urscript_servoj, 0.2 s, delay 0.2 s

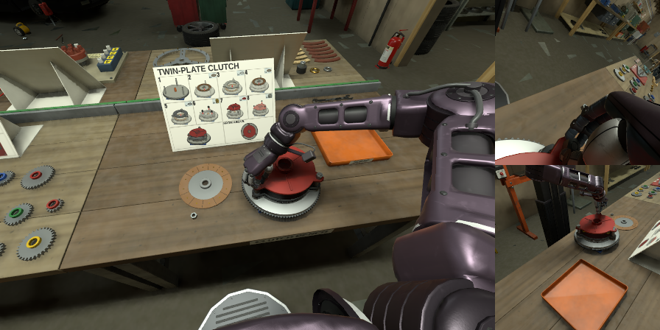R joints 96 51 -116 106 125 -49 -69, 414 -117 976, 0 0 -100, -23 97 0, 10, tips 15 27 104, 20 49 104, 5 50 105, -8 36 47, -18 35 43. Torso joints 731. Base. Head -13 52. Camera 123 -20 1446, 60 -14 -79, -23 -97 0
servoj([1.6764, 0.8895, -2.0287, 1.8458, 2.1768, -0.8493, -1.2059])
rq_move(225)
set_thumb([0.015, 0.027, 0.104])
set_index([0.020, 0.049, 0.104])
set_middle([0.005, 0.050, 0.105])
set_ring([-0.008, 0.036, 0.047])
set_little([-0.018, 0.035, 0.043])
set_torso([0.731])
set_base([0.000, 0.000, 0.0000])
set_head([-0.2310, 0.9069])

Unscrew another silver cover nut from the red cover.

servoj([1.6109, 0.6826, -1.9547, 1.5999, 2.2675, -1.2964, -1.8075])
rq_move(255)
set_thumb([0.011, 0.038, 0.100])
set_index([0.019, 0.045, 0.104])
set_middle([0.005, 0.043, 0.102])
set_torso([0.736])
set_base([0.000, 0.000, -0.0003])
